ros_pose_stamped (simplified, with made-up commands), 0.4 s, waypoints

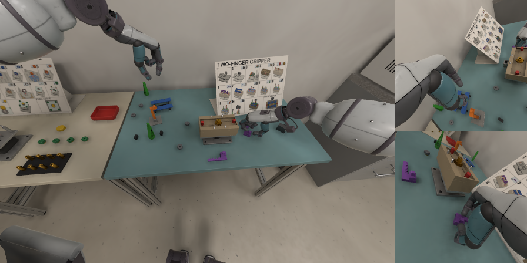R 685 -177 19, 1 5 -100, 40 92 5, 13, tips 24 35 133, 26 81 135, 9 54 93. L 679 286 299, 0 0 -100, -90 44 0, 14, tips 21 -34 153, 23 -82 154, 8 -55 93. Base. Head 11 51. Camera 203 14 561, 62 12 -77, 18 -98 0
right_pose: {position: {x: 0.6846, y: -0.1765, z: 0.0188}, orientation: {x: 0.203, y: 0.979, z: 0.026, w: 0.002}}
right_gripper: {position: 0.0126}
right_thumb: {thumb_x: 0.0239, thumb_y: 0.0348, thumb_z: 0.1333}
right_index: {index_x: 0.0259, index_y: 0.0814, index_z: 0.1352}
right_middle: {middle_x: 0.0088, middle_y: 0.0542, middle_z: 0.0929}
left_pose: {position: {x: 0.6786, y: 0.2861, z: 0.2987}, orientation: {x: -0.531, y: 0.848, z: 0.000, w: 0.001}}
left_gripper: {position: 0.0136}
left_thumb: {thumb_x: 0.0213, thumb_y: -0.0343, thumb_z: 0.1527}
left_index: {index_x: 0.0231, index_y: -0.0821, index_z: 0.1545}
left_middle: {middle_x: 0.0081, middle_y: -0.0545, middle_z: 0.0930}
base: {forward: 0.0000, left: 0.0000, turn_left: 0.000}
head: {pan: 0.185, tilt: 0.885}

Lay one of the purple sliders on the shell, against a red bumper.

right_pose: {position: {x: 0.6844, y: -0.1762, z: 0.0150}, orientation: {x: 0.202, y: 0.979, z: 0.026, w: 0.003}}
right_gripper: {position: 0.0119}
right_thumb: {thumb_x: 0.0238, thumb_y: 0.0368, thumb_z: 0.1333}
right_index: {index_x: 0.0259, index_y: 0.0799, index_z: 0.1353}
right_middle: {middle_x: 0.0085, middle_y: 0.0544, middle_z: 0.0926}
left_pose: {position: {x: 0.6782, y: 0.2865, z: 0.2985}, orientation: {x: -0.531, y: 0.847, z: 0.000, w: 0.001}}
left_gripper: {position: 0.0134}
left_thumb: {thumb_x: 0.0212, thumb_y: -0.0341, thumb_z: 0.1527}
left_index: {index_x: 0.0230, index_y: -0.0813, index_z: 0.1544}
left_middle: {middle_x: 0.0080, middle_y: -0.0547, middle_z: 0.0931}
